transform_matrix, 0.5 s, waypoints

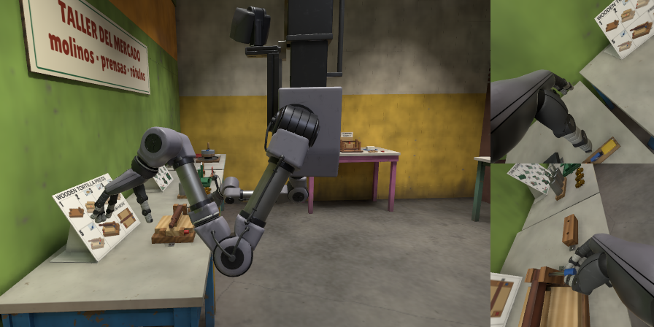R 507 -449 88, 84 30 -46, 9 -90 -42, 8, tips 15 35 123, 22 60 125, 5 57 125, -12 43 56, -28 40 51. L 464 308 302, 4 -1 -100, -100 0 -4, 96, tips 15 12 123, 26 -106 124, 5 -106 125, -16 -106 122, -40 -102 103. Base. Camera 57 1019 566, 14 -98 -17, -99 -14 -1
right matrix: 0.541 0.095 0.836 0.507 -0.310 -0.902 0.302 -0.449 0.782 -0.422 -0.458 0.088; gripper: 0.008; thumb: 0.015 0.035 0.123; index: 0.022 0.060 0.125; middle: 0.005 0.057 0.125; ring: -0.012 0.043 0.056; little: -0.028 0.040 0.051
left matrix: -0.002 -0.999 0.035 0.464 -1.000 0.002 -0.008 0.308 0.008 -0.035 -0.999 0.302; gripper: 0.096; thumb: 0.015 0.012 0.123; index: 0.026 -0.106 0.124; middle: 0.005 -0.106 0.125; ring: -0.016 -0.106 0.122; little: -0.040 -0.102 0.103
base: 0.000 0.000 0.000

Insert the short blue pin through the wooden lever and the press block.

right matrix: 0.541 0.094 0.836 0.520 -0.310 -0.902 0.301 -0.446 0.782 -0.422 -0.458 0.088; gripper: 0.000; thumb: 0.023 0.072 0.103; index: 0.020 0.034 0.113; middle: 0.005 0.038 0.114; ring: -0.012 0.042 0.056; little: -0.027 0.040 0.051
left matrix: -0.005 -0.999 0.034 0.464 -1.000 0.004 -0.009 0.308 0.009 -0.034 -0.999 0.302; index: 0.026 -0.105 0.124
